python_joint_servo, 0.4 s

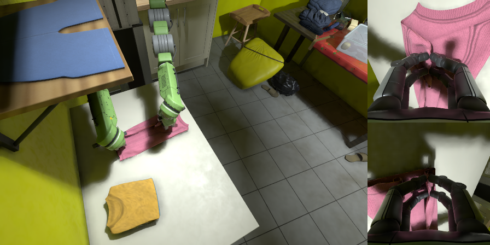R joints 1 62 4 13 125 137 -58, 566 -219 28, -49 -5 -87, -86 -8 50, 0, tips 18 -9 144, 18 6 143, -18 8 143, -18 -7 143. L joints -15 51 18 16 138 134 -29, 566 34 32, -39 -3 -92, 92 9 -39, 0, tips 18 8 143, 18 -7 143, -18 -8 143, -18 8 143. Torso joints 659. Base. Camera 1058 -99 792, -49 24 -84, 41 91 2
right.servo_j([0.014, 1.075, 0.064, 0.222, 2.177, 2.391, -1.018])
right.gripper.move(0.000)
right.move_thumb(0.018, -0.009, 0.144)
right.move_index(0.018, 0.006, 0.143)
right.move_middle(-0.018, 0.008, 0.143)
right.move_ring(-0.018, -0.007, 0.143)
left.servo_j([-0.261, 0.884, 0.312, 0.281, 2.406, 2.347, -0.507])
left.gripper.move(0.000)
left.move_thumb(0.018, 0.008, 0.143)
left.move_index(0.018, -0.007, 0.143)
left.move_middle(-0.018, -0.008, 0.143)
left.move_ring(-0.018, 0.008, 0.143)
torso.move(0.659)
base.move(0.000, 0.000, 0.000)

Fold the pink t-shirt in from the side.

right.servo_j([0.014, 1.086, 0.041, 0.232, 2.181, 2.386, -1.014])
right.move_thumb(0.018, 0.014, 0.130)
right.move_index(0.018, -0.026, 0.121)
right.move_middle(-0.018, -0.025, 0.121)
right.move_ring(-0.018, 0.025, 0.122)
left.servo_j([-0.261, 0.876, 0.320, 0.284, 2.405, 2.349, -0.507])
left.move_thumb(0.018, -0.015, 0.129)
left.move_index(0.018, 0.026, 0.121)
left.move_middle(-0.018, 0.025, 0.122)
left.move_ring(-0.018, -0.025, 0.121)
